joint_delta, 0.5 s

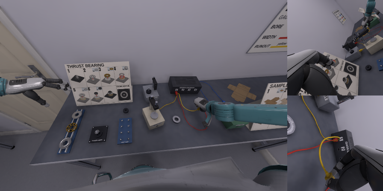R joints 85 81 -123 123 5 -52 62, 402 -421 85, 16 -44 -88, 96 26 4, 3, tips 15 34 124, 16 59 125, 6 45 62. L joints 29 46 8 97 94 -90 -46, 460 330 271, 16 -30 -94, -44 83 -34, 96, tips 15 12 123, 21 -106 124, 4 -106 125. Torso joints 397. Base. Camera 118 -12 601, 65 -10 -75, -16 -99 0

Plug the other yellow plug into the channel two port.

R516537498424519767310497t503527488i505474488m500499501 B500500500
